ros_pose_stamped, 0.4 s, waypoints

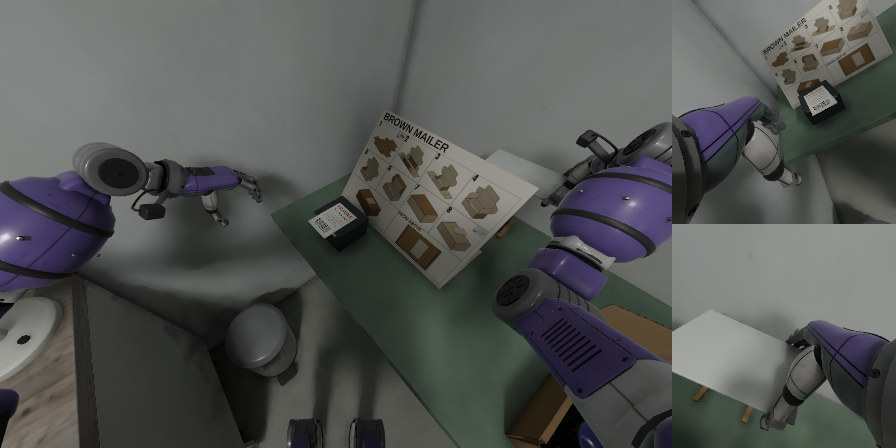R 540 -532 1008, 23 8 -97, 63 -77 8, 96, tips 15 -19 119, 21 111 122, 4 110 123, -12 110 120. L 486 218 996, 12 -12 -99, -70 70 -17, 73, tips 15 -3 124, 21 -91 125, 4 -91 125, -12 -91 122. Base. Head 0 51. Camera 134 0 1370, 63 0 -77, 0 -100 0
right_pose: {position: {x: 0.5400, y: -0.5323, z: 1.0082}, orientation: {x: 0.933, y: 0.339, z: 0.124, w: 0.000}}
right_gripper: {position: 0.0960}
right_thumb: {thumb_x: 0.0151, thumb_y: -0.0188, thumb_z: 0.1186}
right_index: {index_x: 0.0211, index_y: 0.1105, index_z: 0.1217}
right_middle: {middle_x: 0.0041, middle_y: 0.1101, middle_z: 0.1230}
right_ring: {ring_x: -0.0122, ring_y: 0.1100, ring_z: 0.1200}
left_pose: {position: {x: 0.4856, y: 0.2177, z: 0.9963}, orientation: {x: -0.381, y: 0.921, z: -0.077, w: 0.033}}
left_gripper: {position: 0.0730}
left_thumb: {thumb_x: 0.0147, thumb_y: -0.0026, thumb_z: 0.1244}
left_index: {index_x: 0.0208, index_y: -0.0905, index_z: 0.1252}
left_middle: {middle_x: 0.0040, middle_y: -0.0906, middle_z: 0.1255}
left_ring: {ring_x: -0.0124, ring_y: -0.0910, ring_z: 0.1218}
base: {forward: 0.0000, left: 0.0000, turn_left: 0.000}
head: {pan: 0.000, tilt: 0.884}

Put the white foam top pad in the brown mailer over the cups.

right_pose: {position: {x: 0.5368, y: -0.5232, z: 1.1087}, orientation: {x: 0.907, y: 0.370, z: 0.172, w: 0.109}}
right_thumb: {thumb_x: 0.0139, thumb_y: -0.0142, thumb_z: 0.1197}
right_index: {index_x: 0.0209, index_y: 0.1031, index_z: 0.1243}
right_middle: {middle_x: 0.0042, middle_y: 0.1082, middle_z: 0.1234}
right_ring: {ring_x: -0.0112, ring_y: 0.1070, ring_z: 0.1210}
left_pose: {position: {x: 0.4856, y: 0.2179, z: 0.9962}, orientation: {x: -0.381, y: 0.921, z: -0.077, w: 0.033}}
left_gripper: {position: 0.0732}
left_thumb: {thumb_x: 0.0147, thumb_y: -0.0025, thumb_z: 0.1243}
left_index: {index_x: 0.0207, index_y: -0.0907, index_z: 0.1251}
left_middle: {middle_x: 0.0041, middle_y: -0.0908, middle_z: 0.1255}
left_ring: {ring_x: -0.0124, ring_y: -0.0912, ring_z: 0.1218}
